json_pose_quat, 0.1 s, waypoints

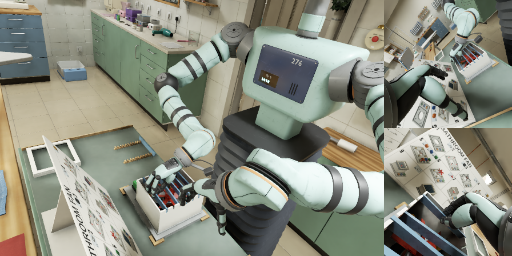R 471 -60 964, 32 -6 -94, 94 -10 33, 0, tips 13 34 104, 18 46 105, 3 47 105. L 506 152 1105, -1 0 -100, -9 100 0, 81, tips 13 10 103, 18 -89 104, 3 -90 105. Base. Camera 797 367 1512, -62 -60 -51, -75 65 14
{"right": {"position": [0.471, -0.060, 0.964], "rotation": [0.134, 0.734, 0.658, 0.101], "gripper": 0.000, "thumb": [0.013, 0.034, 0.104], "index": [0.018, 0.046, 0.105], "middle": [0.003, 0.047, 0.105]}, "left": {"position": [0.506, 0.152, 1.105], "rotation": [0.003, 0.045, -0.999, 0.002], "gripper": 0.081, "thumb": [0.013, 0.010, 0.103], "index": [0.018, -0.089, 0.104], "middle": [0.003, -0.090, 0.105]}, "base": [0.000, 0.000, 0.000]}

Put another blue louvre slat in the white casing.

{"right": {"position": [0.471, -0.060, 0.961], "rotation": [0.133, 0.735, 0.657, 0.100], "thumb": [0.014, 0.040, 0.101], "index": [0.017, 0.040, 0.103], "middle": [0.003, 0.043, 0.104]}, "left": {"rotation": [0.001, 0.052, -0.999, 0.002]}}
